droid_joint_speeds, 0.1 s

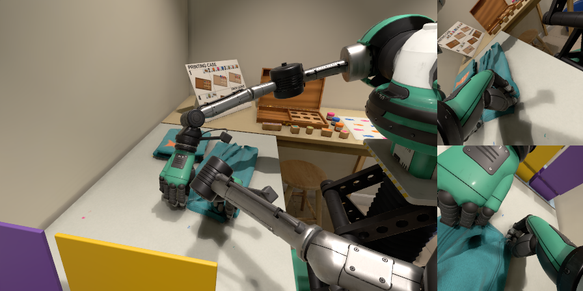R joints 79 -2 -90 43 102 -52 -50, 557 119 15, -1 -6 -100, 9 99 -6, 0, tips 15 46 121, 21 59 125, 3 55 125, -12 52 122, -27 54 109. L joints 54 54 -66 99 103 -59 -68, 426 129 18, -1 -9 -100, 9 99 -9, 0, tips 15 -37 126, 22 -53 126, 4 -51 125, -13 -47 121, -27 -49 109. Torso joints 235. Base. Camera 382 564 438, 17 -87 -47, -98 -22 5

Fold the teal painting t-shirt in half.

[0.03, 0.13, 0.04, 0.20, 0.00, 0.01, 0.06, 1.00, 0.000, 0.000, 0.000, 0.000, 0.000, 0.000, 0.000, 0.000, 0.000, 0.000, 0.000, 0.000, 0.000, 0.000, 0.000, 0.04, 0.02, 0.02, 0.08, -0.02, -0.02, 0.09, 1.00, 0.000, 0.000, 0.000, 0.000, 0.000, 0.000, 0.000, 0.000, 0.000, 0.000, 0.000, 0.000, 0.000, 0.000, 0.000, 0.000, 0.000, 0.000, 0.00]
